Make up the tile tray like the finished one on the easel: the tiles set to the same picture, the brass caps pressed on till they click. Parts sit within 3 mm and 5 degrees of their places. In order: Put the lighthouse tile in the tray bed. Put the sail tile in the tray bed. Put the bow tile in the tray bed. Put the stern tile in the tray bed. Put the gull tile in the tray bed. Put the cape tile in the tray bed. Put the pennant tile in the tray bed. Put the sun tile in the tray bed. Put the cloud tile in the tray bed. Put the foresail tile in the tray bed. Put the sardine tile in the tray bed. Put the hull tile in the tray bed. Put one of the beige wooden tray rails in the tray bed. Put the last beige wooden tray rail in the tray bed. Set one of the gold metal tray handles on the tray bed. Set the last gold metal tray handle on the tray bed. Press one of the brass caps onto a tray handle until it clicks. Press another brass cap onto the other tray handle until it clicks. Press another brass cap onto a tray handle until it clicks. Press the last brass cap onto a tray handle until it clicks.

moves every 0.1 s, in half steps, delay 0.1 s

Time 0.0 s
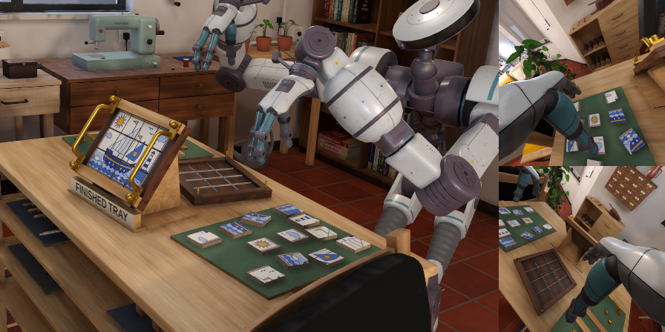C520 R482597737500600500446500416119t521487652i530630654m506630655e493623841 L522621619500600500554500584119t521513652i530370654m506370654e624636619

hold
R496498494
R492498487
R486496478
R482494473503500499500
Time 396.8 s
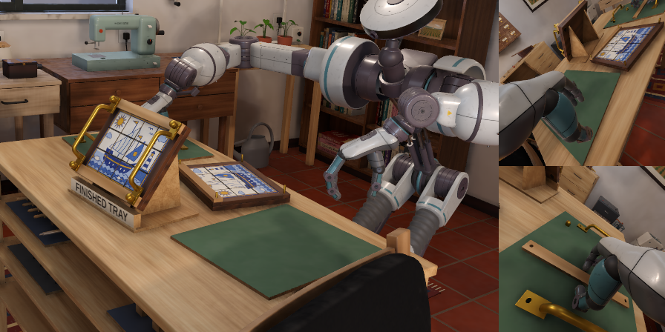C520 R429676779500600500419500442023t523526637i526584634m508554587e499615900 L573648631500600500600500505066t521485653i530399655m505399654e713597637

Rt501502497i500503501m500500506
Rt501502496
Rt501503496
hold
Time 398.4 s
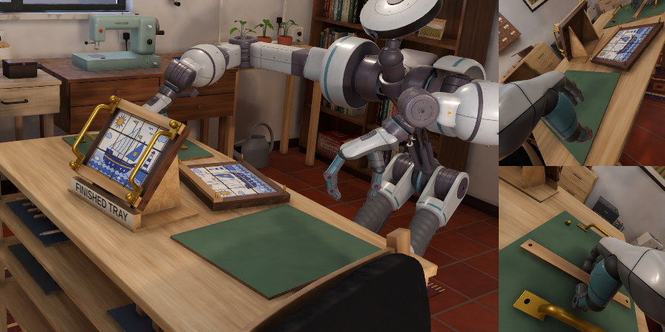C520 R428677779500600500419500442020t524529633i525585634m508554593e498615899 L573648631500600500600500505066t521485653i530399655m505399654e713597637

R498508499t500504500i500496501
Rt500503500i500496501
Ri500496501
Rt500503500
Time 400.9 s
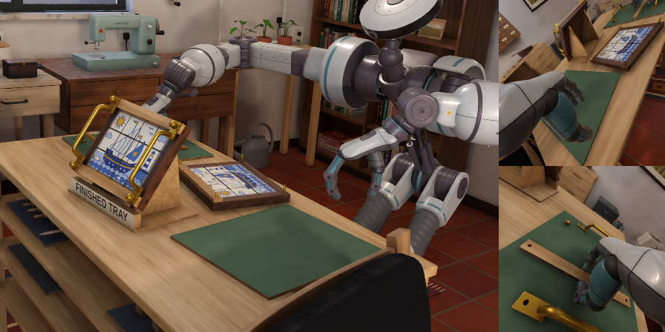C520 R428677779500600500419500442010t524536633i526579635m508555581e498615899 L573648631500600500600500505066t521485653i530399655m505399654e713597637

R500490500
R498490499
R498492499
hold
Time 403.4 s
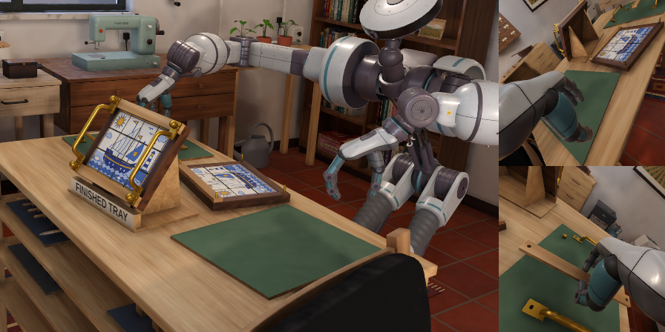C520 R432661776500600500418500442010t524537633i526579635m508555581e498615898 L573648631500600500600500505066t521485653i530399655m505399654e713597637

R536502474
R541500470500502500500
R545500463
R550500460500502500500
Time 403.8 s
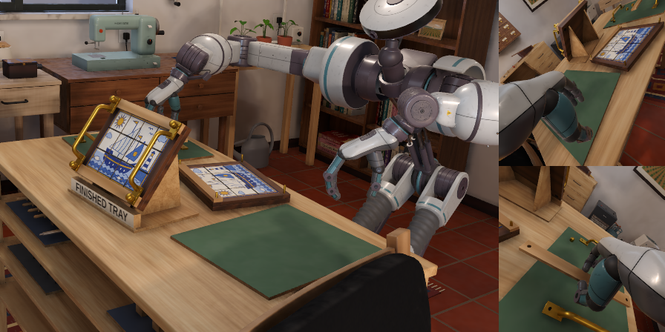C520 R440661770499600500418500443010t524537633i526579635m508555581e495613896 L573648631500600500600500505066t521485653i530399655m505399654e713597637

R557500457501504498500
R561500455501504498500
R563498452500504500500
R563498452
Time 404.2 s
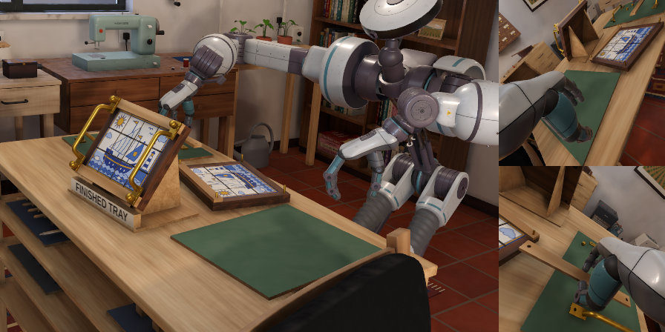C520 R453661760500600500416500446010t524537633i526579635m508555581e490610890 L573648631500600500600500505066t521485653i530399655m505399654e713597637

R565500450498502499500
R563500452500504497500e467484453 Le501500498
R563500452501504498500
R563504452
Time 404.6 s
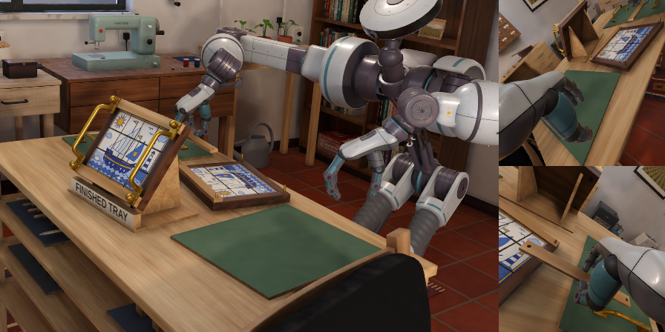C520 R465661751500600500415500448010t524537633i526579635m508555581e486606883 L573648631500600500600500505066t521485653i530399655m505399654e713597637

R565498450500504500500
R565498453
R568500452500504500500e466478427
R566500451
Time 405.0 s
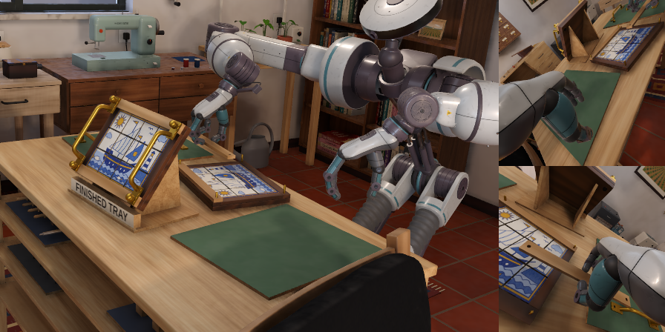C520 R481661740500600500413500450010t524537633i526579635m508555581e477600866 L573648631500600500600500505066t521485653i530399655m505399654e713596637

R566500451501502498500
R563500452500504500500
R565500453500504500500
R565500453e480480407
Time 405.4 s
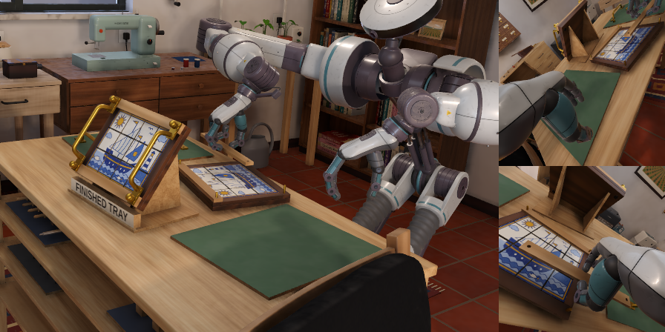C520 R495661729500600500412500453010t524537633i526579635m508555581e471594847 L573648631500600500600500505066t521485653i530399655m505399654e713596637

R562498453501504498500e482484404
R558498455
R553498456498502499500
R548502463500502500500
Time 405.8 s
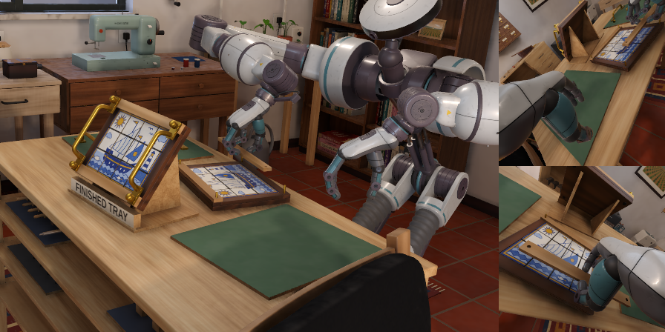C520 R506661721500600500411500454010t524537633i526579635m508555581e468591832 L573648631500600500600500505066t521485653i530399655m505399654e713597637

R542500468500502500500e499490428
R537498472500502500500e499496438
R532500476
R527500480
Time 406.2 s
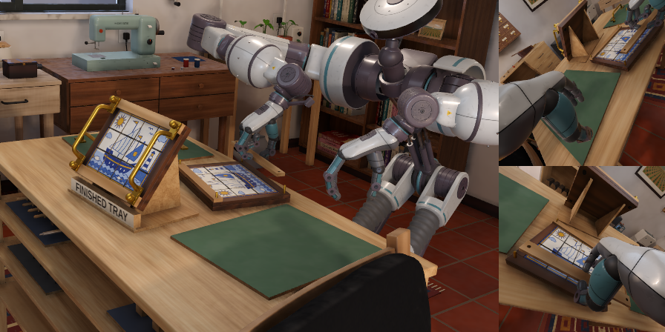C520 R516661713500600500410500456010t524537633i526579635m508555581e468588814 L573648631500600500600500505066t521485653i530399655m505399654e713596637

R522506486
R515508489
R507512493500502500500t501503499
R502512497
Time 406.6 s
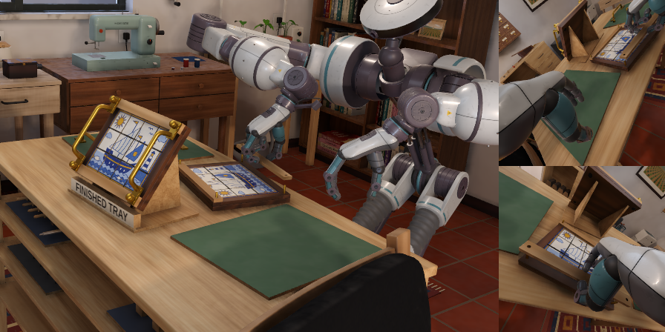C520 R519662711500600500410500457010t524537633i526579635m508555581e468588808 L573648631500600500600500505066t521485653i530399655m505399654e713596637

R503512500
R503508500
R501506498
R498504499
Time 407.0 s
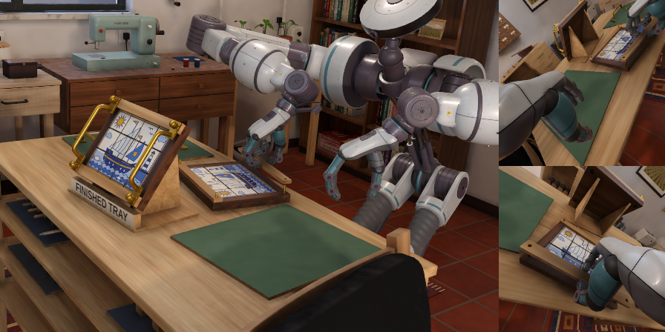C520 R520664711500600500410500457010t524537633i526579635m508555581e468588807 L573648631500600500600500505066t521485653i530399655m505399654e713596637

hold
hold
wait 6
R502500501
R502502501498498499500
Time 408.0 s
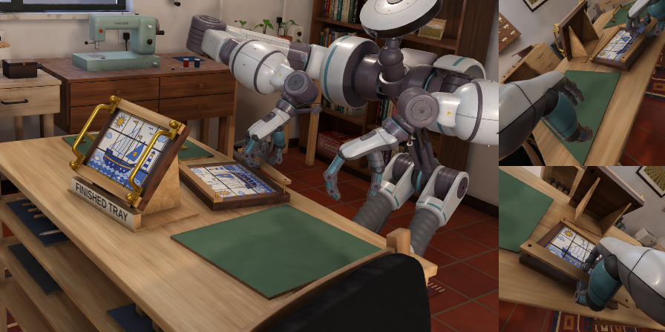C520 R519665711500600500410500457010t524537633i526579635m508555581e468589807 L573648631500600500600500505066t521485653i530399655m505399654e713596637

R500504500
R499504502
R500504500
R500504500
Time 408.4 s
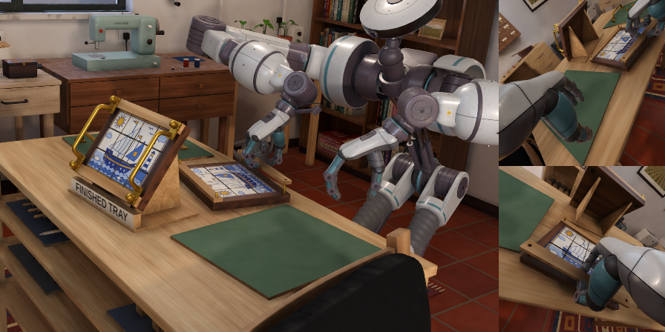C520 R519665711501600499410500456010t524537633i526579635m508555581e468589808 L573648631500600500600500505066t521485653i530399655m505399654e713596637

R500504500
R499504502
R500504500
R500504500
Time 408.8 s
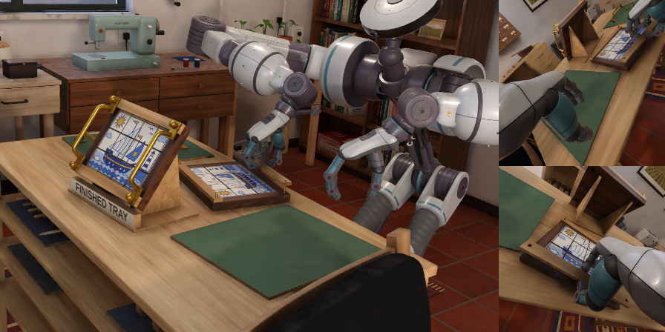C520 R519666711501600499410500456010t524537633i526579635m508555581e468590808 L573648631500600500600500505066t521485653i530399655m505399654e713596637

R500504500
R500504500
R502504501
R502504501
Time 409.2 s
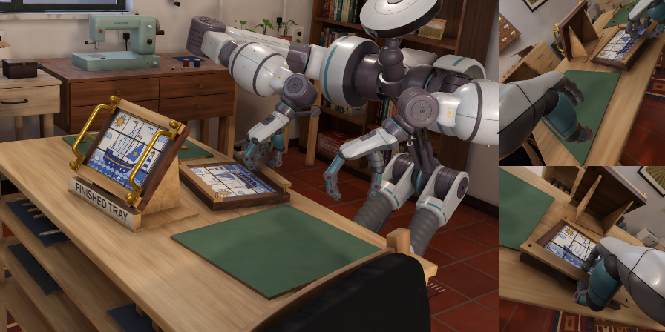C520 R519667711501600499410500456010t524537633i526579635m508555581e468590807 L573648631500600500600500505066t521485653i530399655m505399654e713596637

hold
hold
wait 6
R500502500502500501500
R498504499
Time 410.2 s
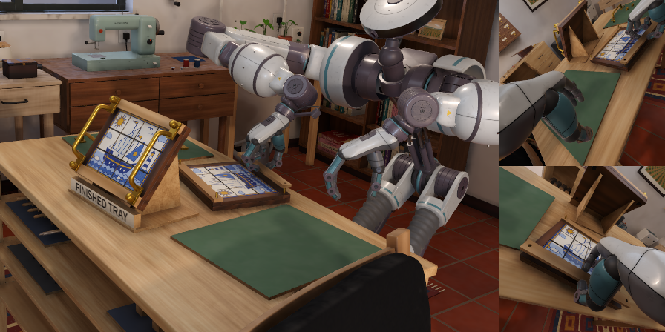C520 R520668711501600499410500456010t524537633i526579635m508555581e468590807 L573648631500600500600500505066t521485653i530399655m505399654e713596637

R498506499
R498506499
R500506500
R500508500e498512499
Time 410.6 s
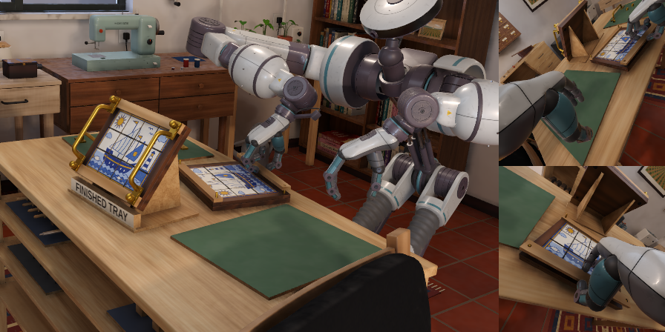C520 R519669711500600500410500456010t524537633i526579635m508555581e468591806 L573648631500600500600500505066t521485653i530399655m505399654e713596637

R500510500
R500510500
R501506498
R501506498
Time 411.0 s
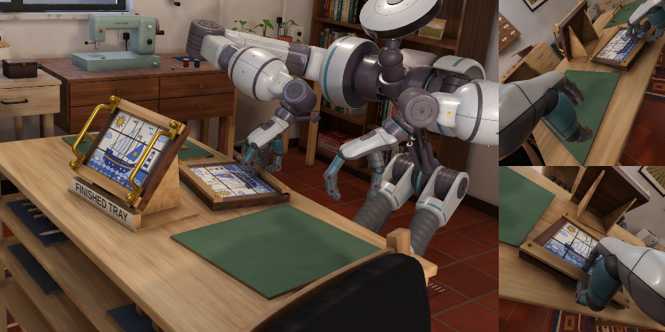C520 R519671711500600500410500456010t524537633i526579635m508555581e467592806 L573648631500600500600500505066t521485653i530399655m505399654e713596637

R500506500
R499506502
hold
hold
